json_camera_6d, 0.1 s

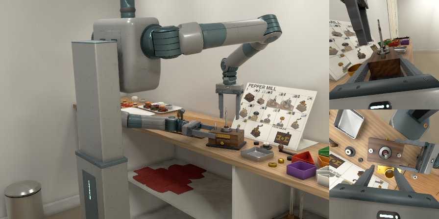R 325 34 1946, 3 97 22, -88 -8 47, 71. L 262 117 1935, 88 16 -45, -48 21 -85, 100. Base. Camera 607, -3 -97 -22
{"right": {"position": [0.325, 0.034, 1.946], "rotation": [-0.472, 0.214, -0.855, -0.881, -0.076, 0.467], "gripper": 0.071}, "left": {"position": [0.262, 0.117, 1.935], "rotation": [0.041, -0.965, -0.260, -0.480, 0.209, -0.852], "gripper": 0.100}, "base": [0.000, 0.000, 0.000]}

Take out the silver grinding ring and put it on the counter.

{"right": {"position": [0.316, 0.043, 1.922], "rotation": [-0.468, 0.211, -0.858, -0.883, -0.075, 0.463], "gripper": 0.069}, "left": {"position": [0.262, 0.118, 1.936], "rotation": [0.043, -0.965, -0.259, -0.473, 0.209, -0.856], "gripper": 0.090}, "base": [0.000, 0.000, 0.000]}
